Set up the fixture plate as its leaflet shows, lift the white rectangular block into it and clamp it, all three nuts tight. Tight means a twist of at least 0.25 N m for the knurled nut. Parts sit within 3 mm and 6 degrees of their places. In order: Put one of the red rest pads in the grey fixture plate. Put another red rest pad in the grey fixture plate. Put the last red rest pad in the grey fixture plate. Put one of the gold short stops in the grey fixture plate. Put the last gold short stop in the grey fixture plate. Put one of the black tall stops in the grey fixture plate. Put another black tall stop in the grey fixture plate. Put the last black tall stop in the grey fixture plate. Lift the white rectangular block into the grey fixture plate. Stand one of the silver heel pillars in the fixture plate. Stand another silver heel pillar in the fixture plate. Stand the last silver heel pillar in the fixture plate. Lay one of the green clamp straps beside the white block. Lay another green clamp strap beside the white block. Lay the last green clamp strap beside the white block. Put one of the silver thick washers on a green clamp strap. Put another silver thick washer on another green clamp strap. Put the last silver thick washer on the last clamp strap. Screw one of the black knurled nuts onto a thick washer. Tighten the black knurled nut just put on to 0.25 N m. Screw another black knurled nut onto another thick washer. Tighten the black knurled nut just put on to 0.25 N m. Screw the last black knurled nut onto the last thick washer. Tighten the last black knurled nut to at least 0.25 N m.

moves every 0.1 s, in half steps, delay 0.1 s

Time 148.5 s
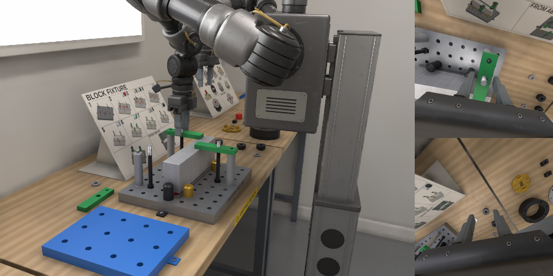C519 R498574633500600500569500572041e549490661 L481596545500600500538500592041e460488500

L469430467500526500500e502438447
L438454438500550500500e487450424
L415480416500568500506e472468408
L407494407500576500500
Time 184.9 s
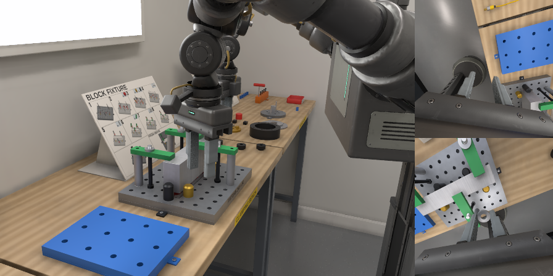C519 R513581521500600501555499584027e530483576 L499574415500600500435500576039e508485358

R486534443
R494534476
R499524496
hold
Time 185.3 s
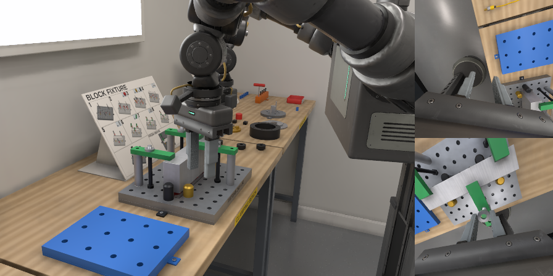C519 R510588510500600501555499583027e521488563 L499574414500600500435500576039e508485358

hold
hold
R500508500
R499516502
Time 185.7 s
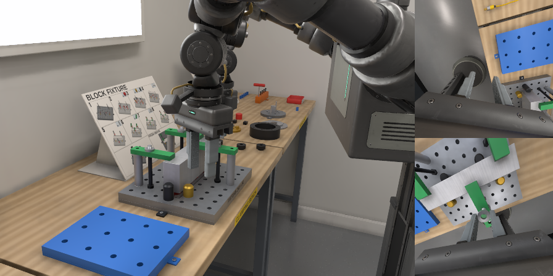C519 R510588510500600501555499584027e521489563 L499574415500600500435500576039e508485358

R499524502
R500524500
R500522500
R502518501
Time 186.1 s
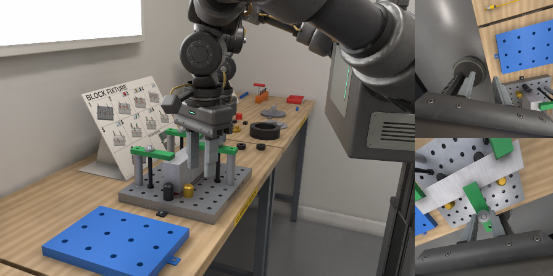C519 R510593511500600501555499583027e519493562 L499574415500600500435500576039e508485358

R502510501
hold
hold
R500500500500500500514
R500500500500500500512
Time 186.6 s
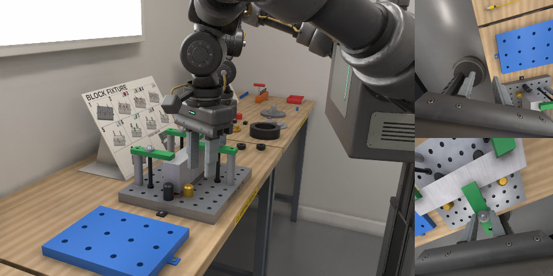C519 R510595511500600501555499584027e519495562 L499574415500600500435500576039e508485358

hold
hold
R500494500
R500480500
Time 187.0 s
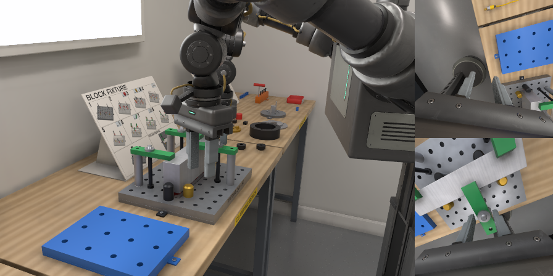C519 R510595511500600501555499584039e519495562 L499574415500600500435500576039e508485358

R507468514500496500500
R517460539500490500500
R529468572500482500516e546470570
R538486599500474500500e557484591
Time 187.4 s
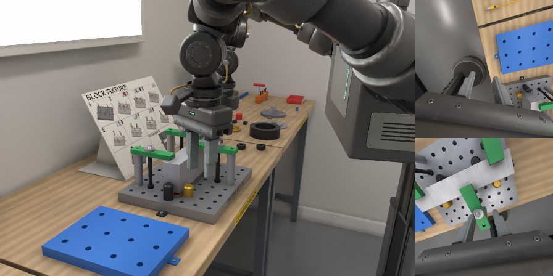C519 R512588516500600501551500586039e522490567 L499574414500600500435500576039e508485358

R544498615500472500500e569498607
R545502619500470500500e580508612
R544502617501470498500e588514606
R544502617501470498500e597520602
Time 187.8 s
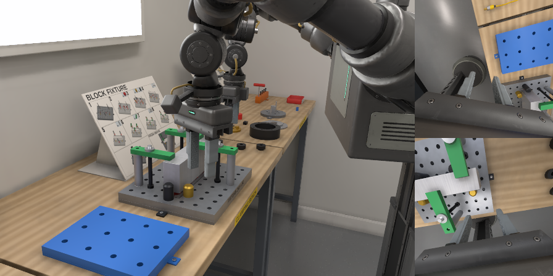C519 R522588541499600500531500595055e537489589 L499574415500600500435500576039e508485358

R547506614502470501500e604528593
R549514612502470501500e608538584
R553524611501468498500e614550578
R553534607500468500500e615558565
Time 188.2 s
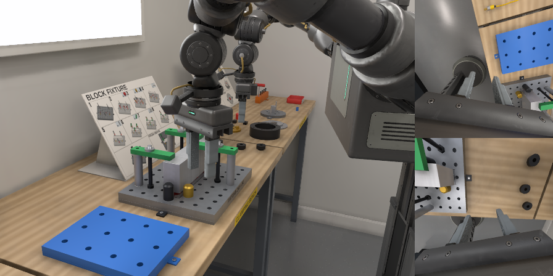C519 R532590565500600500509500600055e560495610 L499574415500600500435500576039e508485358

R556546604502470501500e614566555
R557554598502470501500e611570542
R556558593502470501500e612572531
R557562591502470501500e612584523
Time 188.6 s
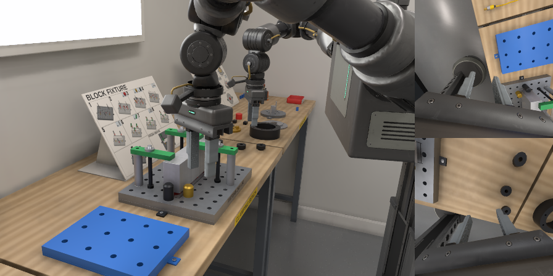C519 R544600587499600499485501599055e585509622 L499574415500600500435500576039e508485358

R552566584502474499500e594574512
R544570569502478499500
R526562544502486501500
R511546521502494501500
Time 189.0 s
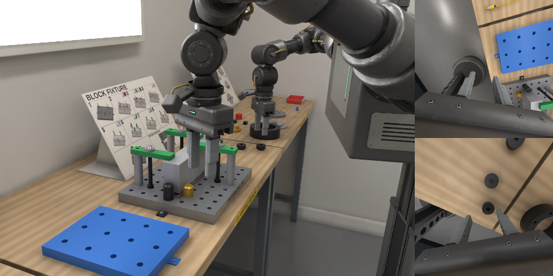C519 R554615603500600499468500595055e605524625 L499574415500600500435500576039e509485358

R502526507
R499510502
hold
hold
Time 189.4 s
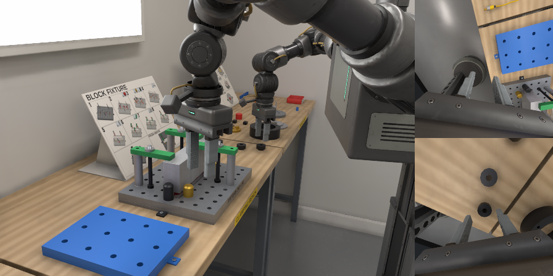C519 R555620604500600500466500594055e606525625 L499574415500600500435500576039e509485358

hold
R500510500
R499522502
R501534502
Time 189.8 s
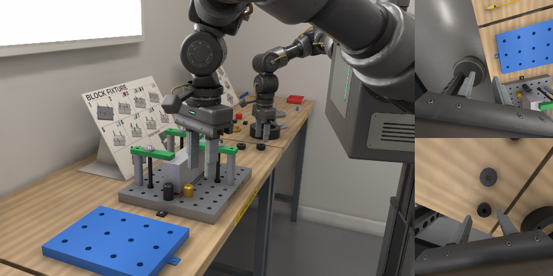C519 R555621605499600500467500594055e606526625 L499574415500600500435500576039e509485358

R501542502500498500500
R502538501
R500528500e492510500 Le500500500
hold
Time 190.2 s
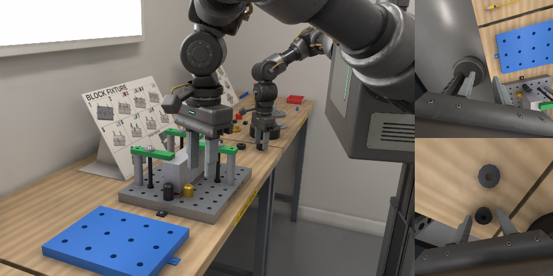C519 R555629605500600500466500594055e603526625 L499574415500600500435500576039e509485358

R502504499
hold
R500500500500500500470
hold
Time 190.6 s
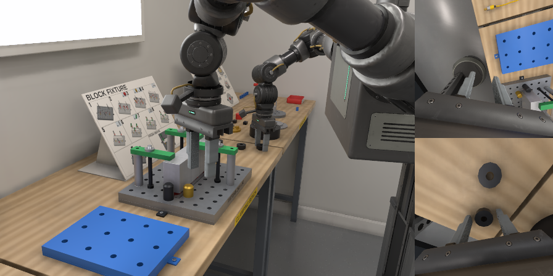C519 R556630605499600500466500594055e603527625 L499574415500600500435500576039e509485358

hold
hold
hold
hold
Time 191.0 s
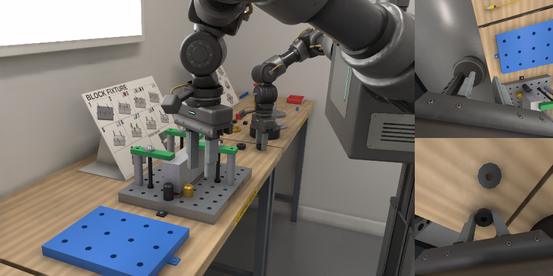C519 R555630605500600500466500594036e602527625 L499574415500600500435500576039e509485358

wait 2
R500484500
R499466498500498500500
R490442483500488500500
R480422466500476500500
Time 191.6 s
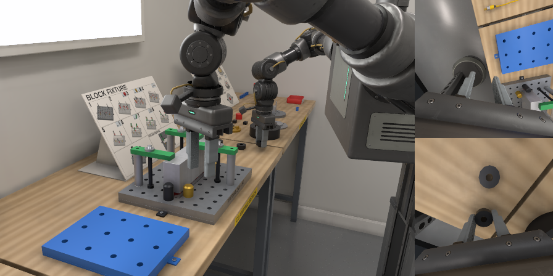C519 R555625605499600500464500593036e604527625 L499574415500600500435500576039e509485358

R465412445500458500500
R453414426501442498500
R446412415501434498500
R442414412501432498500e398440486
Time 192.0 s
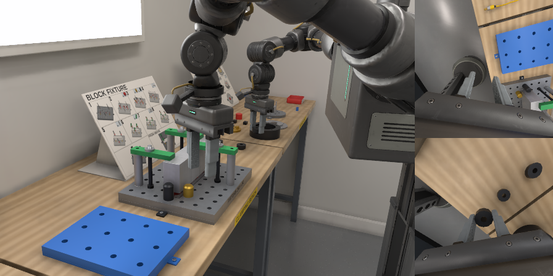C519 R547607592499600500435499576036e597522625 L499574415500600499435500576039e509485358

R443416409498430499500e394418470
R448424406498430499500e395410458
R448436399500430500500e391410444
R448450391500430500500e386420429
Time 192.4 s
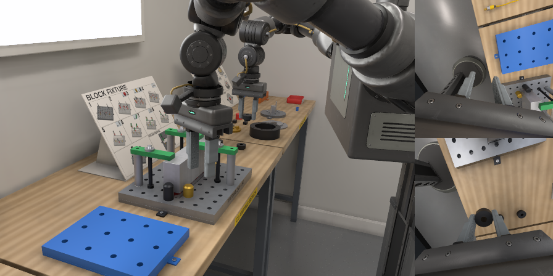C519 R535590573499600500406499534036e575506619 L499574415500600499435500576039e508485358

R448468383501430498500e379440417
R450484377499430498500e383460411
R450494375498432499500e389472403
R453498374498432499500e396480394
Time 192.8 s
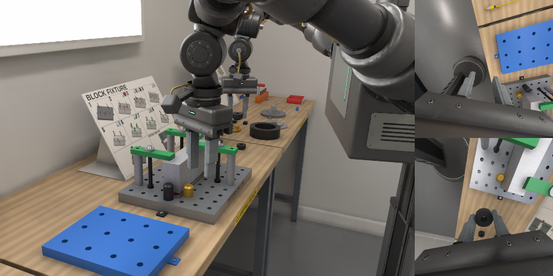C519 R524584548500600500401500483036e550493602 L499574415500600499435500576039e509485358

R454500376498434499500e407488391
R453500378498436501500e421492390
R459500390498442501500
R467502406500450500500
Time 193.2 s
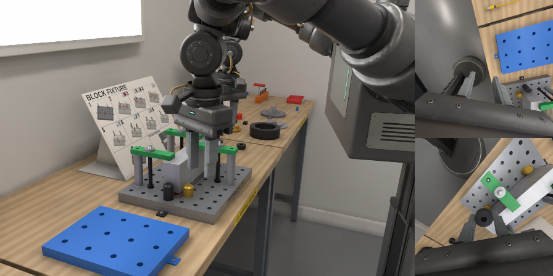C519 R514584522500600500421500439036e529489579 L499574415500600499435500576039e508485358

R478510441500468500500
R489518472498484501500
R496514493498494501500
R500506500
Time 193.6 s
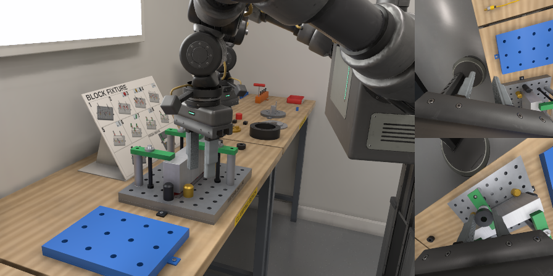C519 R510587510500600499435500424036e521491565 L499574414500600500435500576039e509485358

hold
hold
hold
hold
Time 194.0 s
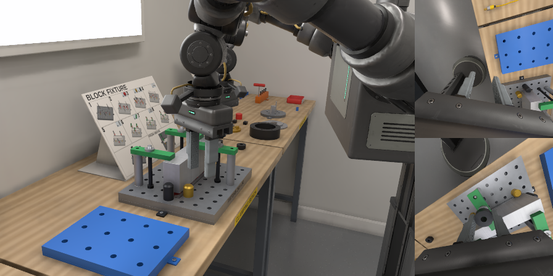C519 R510587510500600499435500424036e521492565 L499574415500600500435500576039e509485358

R499508502
R501516504
R501518502
R500514500
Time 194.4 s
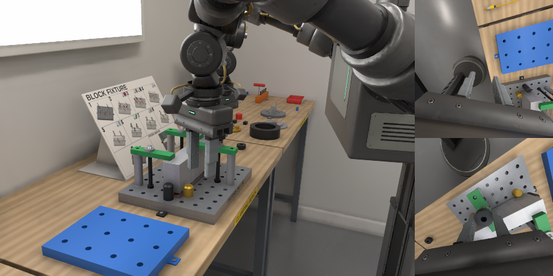C519 R510590511500600499435500424036e520493565 L499574415500600500435500576039e509485358

R501508498
hold
hold
R501502498500548500500
R501502498500594500500e498504499
